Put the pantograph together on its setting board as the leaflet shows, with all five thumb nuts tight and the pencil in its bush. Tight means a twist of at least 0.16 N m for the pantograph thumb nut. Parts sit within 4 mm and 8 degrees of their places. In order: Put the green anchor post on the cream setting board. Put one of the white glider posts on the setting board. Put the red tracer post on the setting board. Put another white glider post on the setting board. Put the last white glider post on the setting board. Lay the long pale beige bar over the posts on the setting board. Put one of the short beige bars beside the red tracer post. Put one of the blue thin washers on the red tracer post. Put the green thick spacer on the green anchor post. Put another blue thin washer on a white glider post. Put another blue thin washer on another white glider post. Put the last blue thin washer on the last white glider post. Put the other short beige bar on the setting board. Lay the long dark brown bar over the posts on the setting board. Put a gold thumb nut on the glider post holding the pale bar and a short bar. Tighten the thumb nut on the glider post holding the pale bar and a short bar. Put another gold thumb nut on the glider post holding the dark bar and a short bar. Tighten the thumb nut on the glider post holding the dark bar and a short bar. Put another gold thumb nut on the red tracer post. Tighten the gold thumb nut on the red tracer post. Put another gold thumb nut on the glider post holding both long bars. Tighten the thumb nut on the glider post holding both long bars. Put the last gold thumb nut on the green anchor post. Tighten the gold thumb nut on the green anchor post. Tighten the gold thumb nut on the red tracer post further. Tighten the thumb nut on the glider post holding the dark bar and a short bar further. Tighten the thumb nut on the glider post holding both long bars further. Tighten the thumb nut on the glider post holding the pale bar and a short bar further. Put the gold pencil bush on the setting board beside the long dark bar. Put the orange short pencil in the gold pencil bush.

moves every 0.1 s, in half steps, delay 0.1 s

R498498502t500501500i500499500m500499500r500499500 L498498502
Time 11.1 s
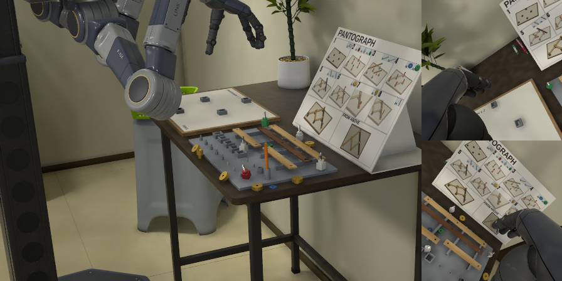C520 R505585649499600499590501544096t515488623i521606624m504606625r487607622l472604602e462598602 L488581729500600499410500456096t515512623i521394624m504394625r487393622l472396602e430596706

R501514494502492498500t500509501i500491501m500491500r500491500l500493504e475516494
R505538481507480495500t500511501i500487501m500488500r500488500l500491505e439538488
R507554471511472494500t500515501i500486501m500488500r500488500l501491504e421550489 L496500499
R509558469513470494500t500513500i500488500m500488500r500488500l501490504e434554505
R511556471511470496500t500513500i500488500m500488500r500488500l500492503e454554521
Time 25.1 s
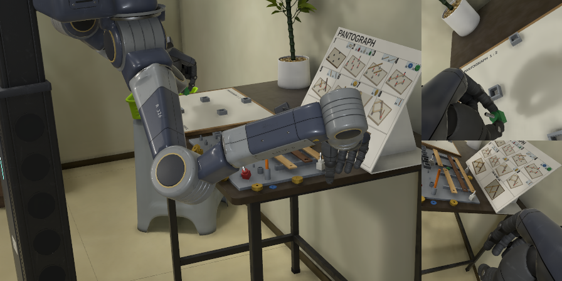C520 R548629557492595529532475591020t515530624i521564626m504564625r488565622l472567609e479617534 L470644781501600499413500450003t515466624i516441625m507455563r490458556l478458551e459618706

L435504565500516500500e463474580
L448508551500514500500e466478563
L463510536502510500500
L480514521
L490516508
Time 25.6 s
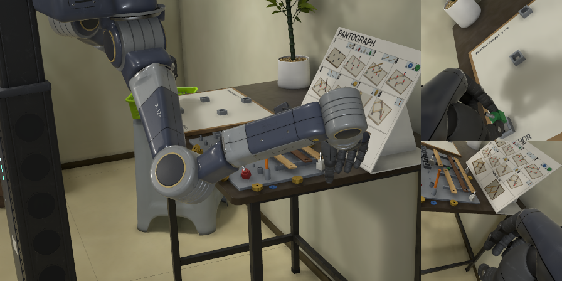C520 R548629557492595529532475591020t515530624i521564626m504564625r488565622l472567609e479617534 L454645798500600499407500464003t515466624i516441625m507455563r490458556l478458551e450612725

L496512499500500500500
hold
hold
hold
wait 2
L498504502
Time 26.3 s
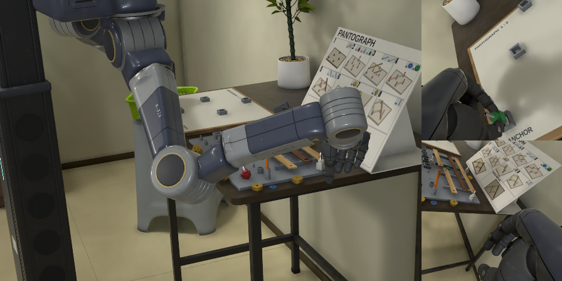C520 R548629557492595529532475591020t515530624i521564626m504564625r488565622l472567609e479617534 L452648800500600499406500465003t515466624i516441625m507455563r490458556l478458551e449612726

L498508502498498500500
L498508500
L498506500
L498506500
L498506500
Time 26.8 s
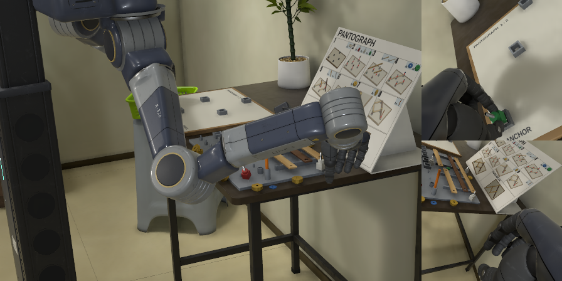C520 R548629557492595529532475591020t515530624i521564626m504564625r488565622l472567609e479617534 L452650800500600498407500464003t515466624i516441625m507455563r490458556l478458551e449612726

L498506500
L498508500
L498500500t503484495m500500499r500499499
hold
hold
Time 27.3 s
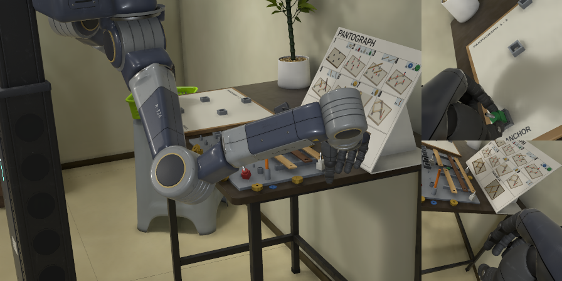C520 R548629557492595529532475591020t515530624i521564626m504564625r488565622l472567609e479617534 L452650800500600499407500464003t515467624i516441625m507455563r490458556l478458551e448613726

hold
hold
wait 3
L500502500
L500502500500496500500
L498502500500494500500
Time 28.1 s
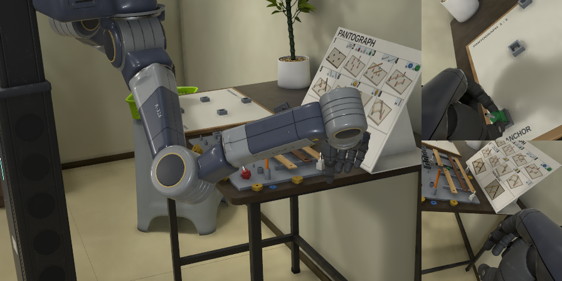C520 R548629557492595529532475591020t515530624i521564626m504564625r488565622l472567609e479617534 L452650800500600499407500464004t516467624i516441625m507455562r490457556l478458551e448613726

L498502502500498500500t502483494i502514495
L498502500500504500500
L496500499500506500500
L496500497500508498500
L498502498
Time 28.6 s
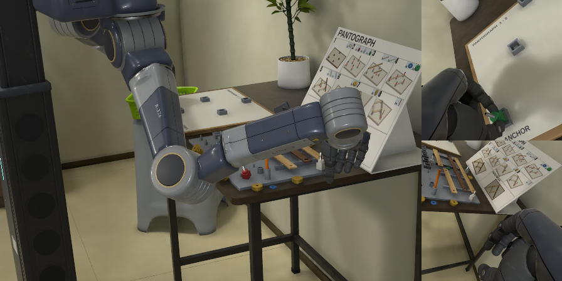C520 R548629557492595529532475591020t515530624i521564626m504564625r488565622l472567609e479617534 L452651800500600498407499464003t516466624i516441625m507455562r490457556l478458551e448613726

L500502498500500500500
L502502498500494500500
L502502498500492500500
L500502500500494500500
L500502502
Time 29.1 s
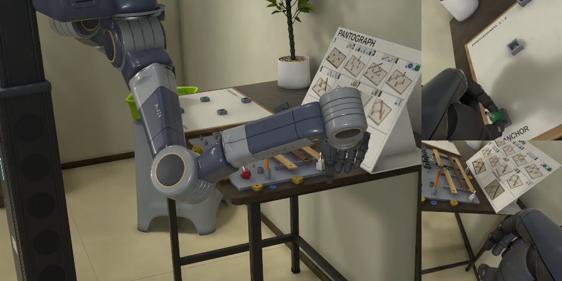C520 R548628557492595529532475591020t515530624i521564626m504564625r488565622l472567609e479617534 L452651800500600499407500463003t515466624i516441625m507455562r490457556l478458551e448614725

L500502502500502500500
L497502504500506500500
L497502504500508500500
L496502501500506500500
L496502499500500500500
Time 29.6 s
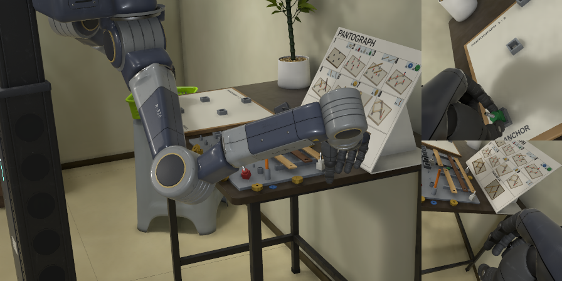C520 R548629557492595529532475591020t515530624i521564626m504564625r488565622l472567609e479617534 L452652800500600498406500465003t516466624i516441625m507455562r490457556l478458551e448613726

L498502498500494500500
hold
hold
hold
Lt501492498i501508498
Lt500499500i500500501
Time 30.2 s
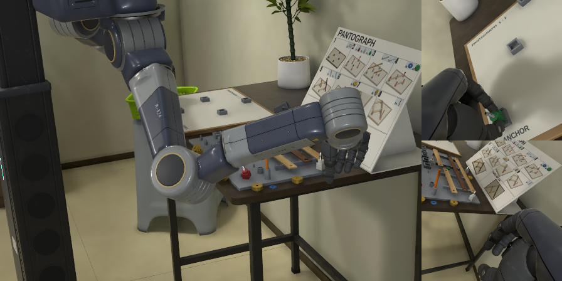C520 R548629557492595529532475591020t515530624i521564626m504564625r488565622l472567609e479617534 L452652800500600499407500464003t516466624i516441625m507455562r490457556l478458551e448614725

Lt500502500i500498500
Lt500502500i500497500
Lt500503499i499496499
Lt500505500i499493500m500500502r500501502l500501501
Lt500506500i499493500m500501507r500502506l501502505
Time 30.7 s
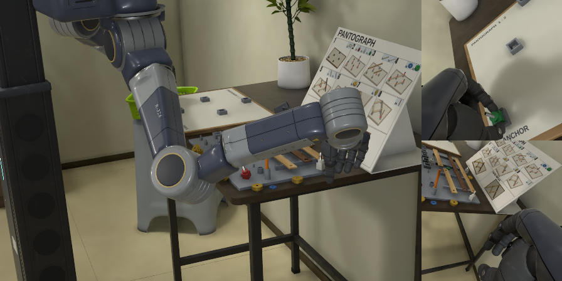C520 R548629557492595529532475591020t515530624i521564626m504564625r488565622l472567609e479617534 L452652800500600498407500464008t515469624i516438625m507455562r490457556l478458551e448614725

Lt500504501m500501505r500501504l500501504
Li500499500m500502505r500503504l501502504
Lm499500505r500501505l500501504
Ll501501504
Lm500499504
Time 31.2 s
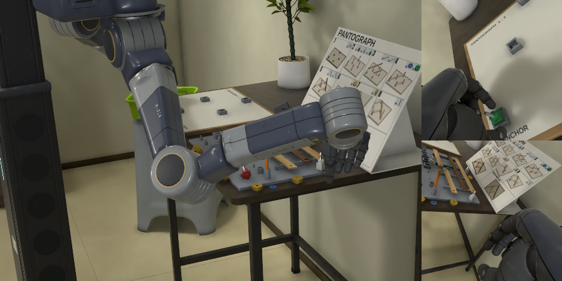C520 R548629557492595529532475591020t515530624i521564626m504564625r488565622l472567609e479617534 L452652800500600498407499464015t515475625i515431625m507457570r490461562l478461556e448614725

Lr500500502l501500502
Lm500500502r500500501l500500501
hold
L500482498
L503454494
L512436478500498500500t500502500i500499500
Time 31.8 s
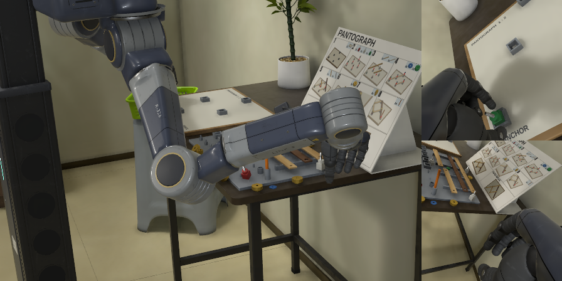C520 R548629557492595529532475591020t515530624i521564626m504564625r488565622l472567609e479617534 L452652800500600498407499464015t515475625i515432625m506457574r490460566l478461560e448613725

L530438451500494500500
L544454427500494500500
L551476412500494500500e541524424
L554492408498494500500e535528413
L554498406498494500500e524530407
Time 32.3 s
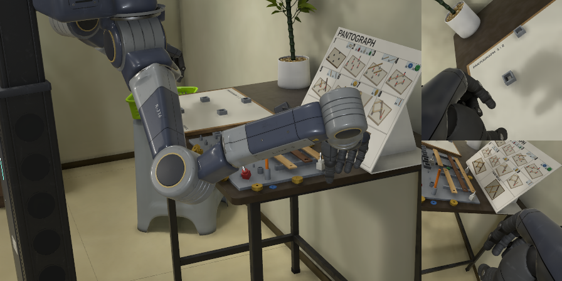C520 R548629557492595529532475591020t515530624i521564626m504564625r488565622l472567609e479617534 L461637785500600500408500460018t515477625i515431625m506457574r490460566l478461560e456615714

L554500408498492500500e514530405
L554502408498492500500e504528405
L554502408498494500500e493526405
L556502409500494500500e485526406
L556502409500494500500e476524410
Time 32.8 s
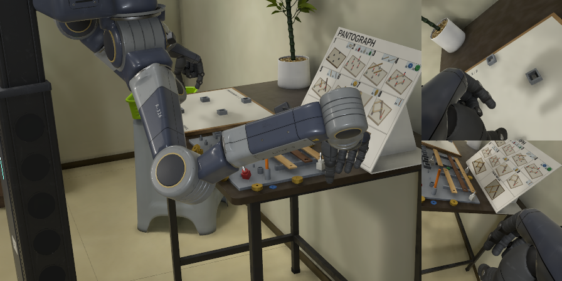C520 R548629557492595529532475591020t515530624i521564626m504564625r488565622l472567609e479617534 L477637760500600499411500454018t515477625i515431625m506457574r490460566l478461560e459624688

L554500408498494500500e471520415
L554500408498494500500e466516422
L554500408500494500500e461514428
L556500409500494500500
L556500407498492500500
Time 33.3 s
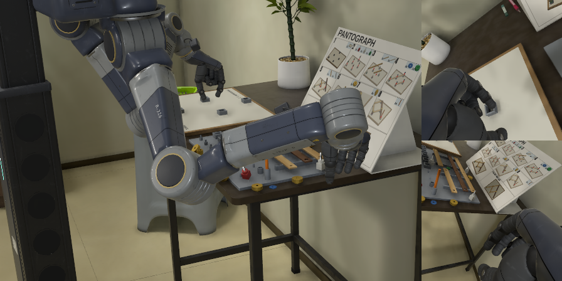C520 R548629556492595529532475591020t515530624i521564626m504564625r488565622l472567609e479617534 L491638737500600499414500449018t515477625i515431625m506457574r490460566l478461560e450629665

L554500408498492500500
L553502410500494500500e470498454
L555500411500494500500e478492455
L558498409498494500500e487488461
L558498409498494500500e493486464
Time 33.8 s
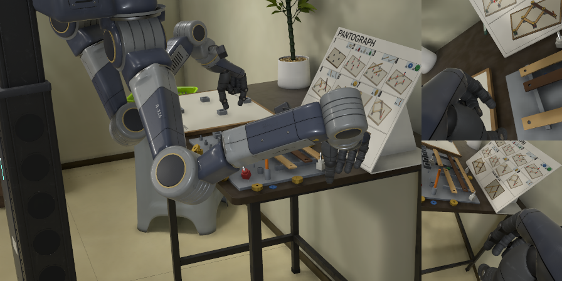C520 R548629557492595529532475591020t515530624i521564626m504564625r488565622l472567609e479617534 L506638713500600499417500444018t515477625i515431625m506457574r490460566l478461560e441630652

L556500409500494500500e497484463
L554500408500492500500e498482465
L554500408500492498500e504478468
L554500408500494498500e508476469
L551498410500494500500e514472470
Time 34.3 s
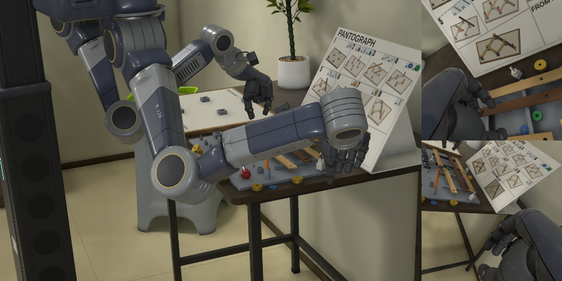C520 R548629556492595529532475591020t515530624i521564626m504564625r488565622l472567609e479617534 L524638685500600499422500437018t515477625i515431625m506457574r490460566l478461560e440625642

L551498410500494500500e518468471
L551500410500494500500
L554502408498494500500
L556500409498492498500
L556498409500492498500
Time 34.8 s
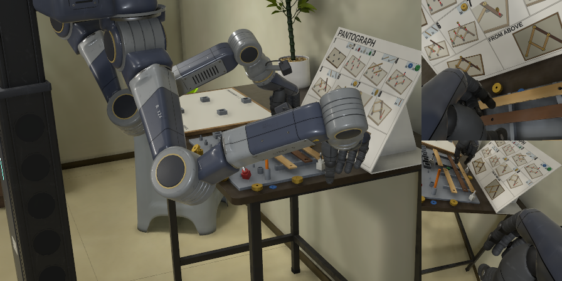C520 R548629556492595529532475591020t515530624i521564626m504564625r488565622l472567609e479617534 L537638662500600500425500434018t515477625i515431625m506457574r490460566l478461560e445616635

L553498410500494498500
L546500419500494500500
L536502436
L525508456498498498500
L513514476498498498500
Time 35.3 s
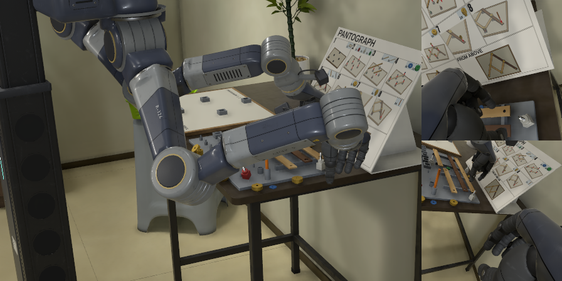C520 R548629556492595529532475591020t515530624i521564626m504564625r488565622l472567609e479617534 L552638639500600500430500429018t515477625i515431625m506457574r490460566l478461560e456603633

L504512489
L499506496
Le499494494
hold
hold
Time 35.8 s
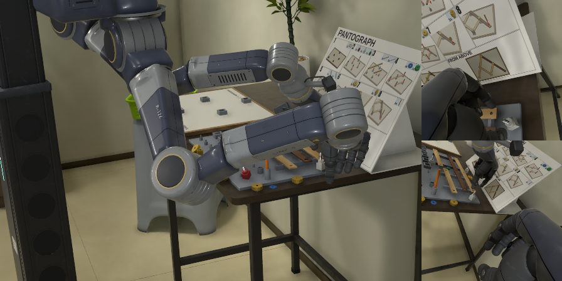C520 R548629557492595529532475591020t515530624i521564626m504564625r488565622l472567609e479617534 L555641634501600500431500428018t515477625i515431625m506457574r490460566l478461560e458601633

hold
L497516504500504500500
L497534504500506500500
L498540502
L498536502
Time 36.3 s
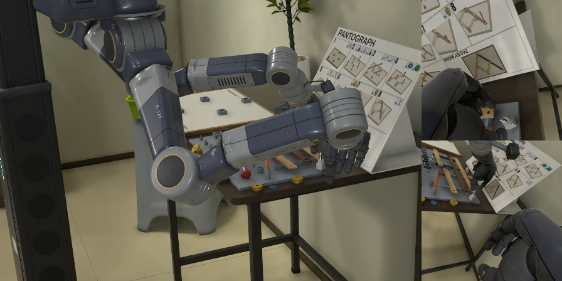C520 R548629557492595529532475591020t515530624i521564626m504564625r488565622l472567609e479617534 L555645634500600500429500430018t515477625i515431625m506457574r490460566l478461560e457603633

L498526502
L496520501
L498514502
L498510502
L498506502
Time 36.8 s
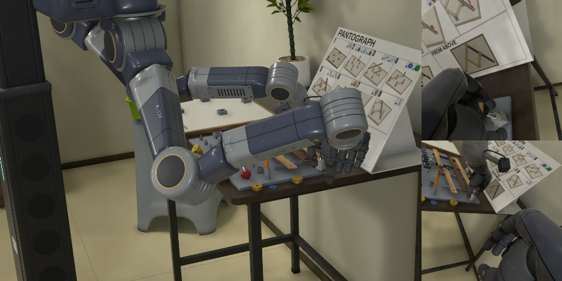C520 R548629556492595529532475591020t515530624i521564626m504564625r488565622l472567609e479617534 L555652634500600500429500430018t515477625i515431625m506457574r490460566l478461560e457605635

hold
L498500502
Lt500494500i500504500
Li500505500
Lt500494500i500505500
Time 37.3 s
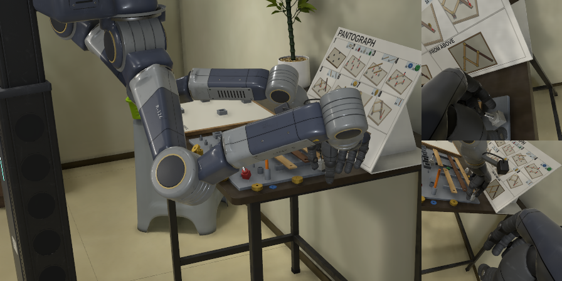C520 R548629557492595529532475591020t515530624i521564626m504564625r488565622l472567609e479617534 L555653634501600500429500430015t515474625i515432626m506457574r490460566l478461560e457605635

Lt500495500i500505500
Lt500495500i500505500
Lt500495500i501506500
Lt500495500i501506500
Lt500496499i500504499
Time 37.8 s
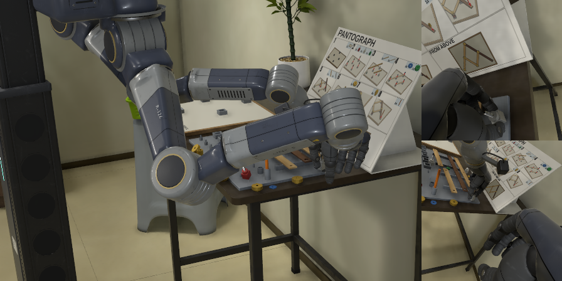C520 R548629557492595529532475591020t515530624i521564626m504564625r488565622l472567609e479617534 L555653634501600500429500430005t515467625i516439626m506457574r490460566l478461560e457605635

Lt500490496i501509496m500500498r500499498l501499498
Lt501484494i502515494m500500497r500500497
Lt502482494i503517494r500500497l501500497
Lt502483494i503516494m500500497r500500497l501500497
Lm500500497r500500497
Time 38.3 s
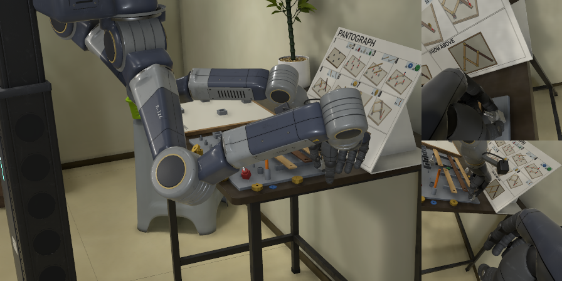C520 R548629557492595529532475591020t515530624i521564626m504564625r488565622l472567609e479617534 L555653634501600500429500430002t515466624i516440625m506457571r490460563l479461557e457605635

Lm500500497r500500497l500500498
Lm500500497r500500497l500500498
L496496501
L495478503m500500497r500499497l500499498
L492460511
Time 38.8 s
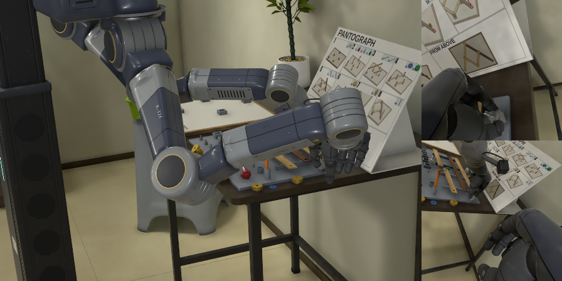C520 R548629557492595529532475591020t515530624i521564626m504564625r488565622l472567609e479617534 L555653634500600500429500430002t515466624i516440625m506456567r490460559l479460554e457605635

L480456539500504500500m500500497l500499498
L465466569500508500500
L455480589500508498500t503483494m500499498r500499499l500499499e459544502
L451490597500508498500
L451498599502510500500
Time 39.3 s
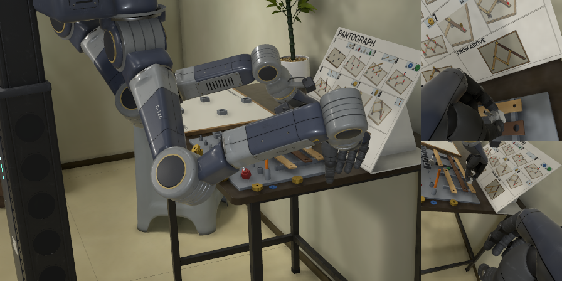C520 R548629557492595529532475591020t515530624i521564626m504564625r488565622l472567609e479617534 L547644650501600499425501433003t515466624i516440625m506456564r490459557l478459551e450612634

L451500599502510500500m500499499r499498499
L449500598500508498500
L449498596500508498500e479530525
L451498597500508500500e485524524
L453498597502510500500e493524529
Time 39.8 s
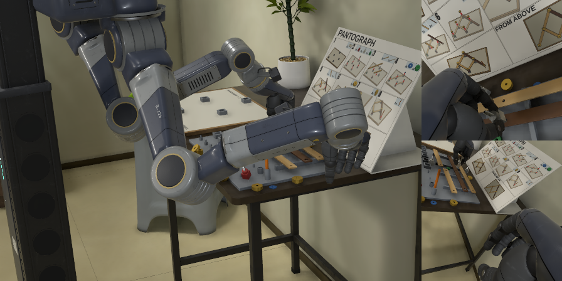C520 R548629557492595529532475591020t515530624i521564626m504564625r488565622l472567609e479617534 L534644676502600500420502440003t516466624i516440625m506454563r490457556l478458551e442623641

L453500599502510500500e494524533
L451500599500508500500e498520534
L449500598500508500500e502516535
L451500597500510498500e507514536
L451500597500510498500e513510537
